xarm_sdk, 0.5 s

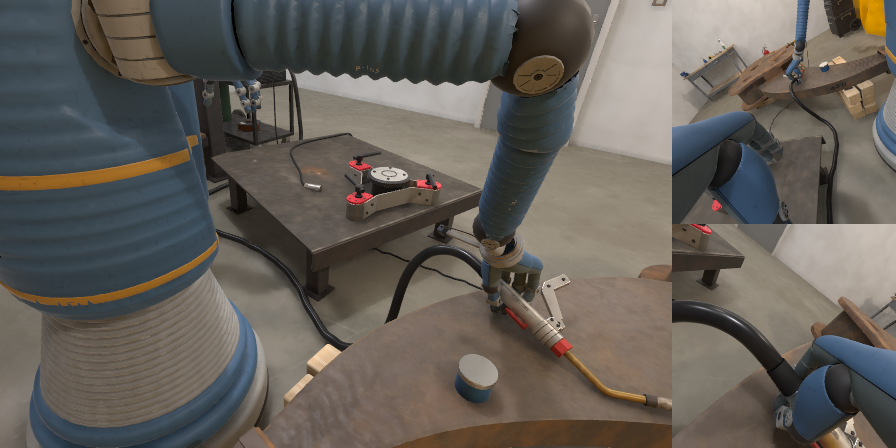R 611 -678 93, -2 -9 -100, 98 -22 0, 0, tips 28 68 195, 37 86 199, 8 81 196, -22 92 192. L 590 371 427, -1 0 -100, -29 96 0, 154, tips 26 17 196, 37 -167 198, 7 -168 200, -22 -169 194. Camera -244 -802 744, 68 53 -50, 63 -77 4
right.set_servo_cartesian([610.7, -677.6, 93.3, -180.0, 5.6, 77.5])
right.set_gripper_position(0)
right.move_thumb(27.6, 68.5, 195.1)
right.move_index(37.1, 86.2, 198.6)
right.move_middle(7.5, 80.9, 195.9)
right.move_ring(-21.6, 92.0, 192.2)
left.set_servo_cartesian([589.7, 371.4, 427.0, -179.9, -0.4, -163.2])
left.set_gripper_position(850)
left.move_thumb(26.5, 17.4, 196.4)
left.move_index(37.0, -167.1, 198.5)
left.move_middle(7.0, -167.7, 199.6)
left.move_ring(-22.0, -168.6, 193.7)

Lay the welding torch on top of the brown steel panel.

right.set_servo_cartesian([607.4, -676.9, 87.2, -180.0, 4.1, 78.1])
right.move_thumb(27.5, 63.5, 195.5)
right.move_index(36.3, 91.6, 198.8)
right.move_middle(7.5, 85.7, 196.0)
right.move_ring(-21.6, 97.8, 192.2)
left.set_servo_cartesian([589.6, 371.4, 427.1, -179.8, -0.4, -163.2])
left.move_thumb(26.4, 17.3, 196.4)
left.move_index(37.1, -167.0, 198.5)
left.move_middle(7.1, -167.6, 199.6)
left.move_ring(-22.1, -168.5, 193.7)
